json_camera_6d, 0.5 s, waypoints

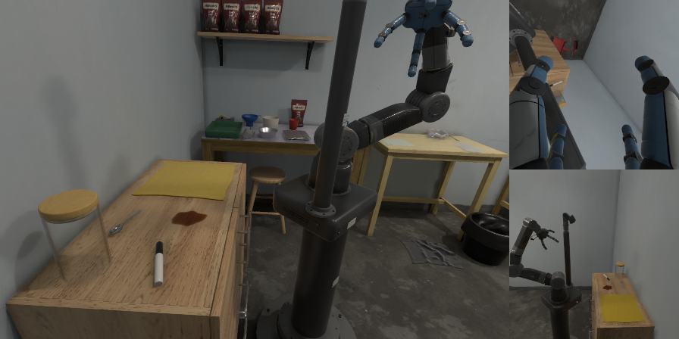R 372 -288 579, -36 86 -36, -30 -47 -83, 150, tips 0 -86 147, 86 0 147, 0 86 147, -86 0 147. Camera 1258, 4 -92 -39
{"arm": {"position": [0.372, -0.288, 0.579], "rotation": [0.885, 0.190, -0.426, -0.297, -0.473, -0.830], "gripper": 0.150, "thumb": [0.000, -0.086, 0.147], "index": [0.086, 0.000, 0.147], "middle": [0.000, 0.086, 0.147], "ring": [-0.086, 0.000, 0.147]}}

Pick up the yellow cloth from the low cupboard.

{"arm": {"position": [0.275, -0.354, 0.707], "rotation": [0.815, 0.140, -0.563, -0.392, -0.583, -0.712], "gripper": 0.150, "thumb": [0.000, -0.086, 0.147], "index": [0.086, 0.000, 0.147], "middle": [0.000, 0.086, 0.147], "ring": [-0.086, 0.000, 0.147]}}
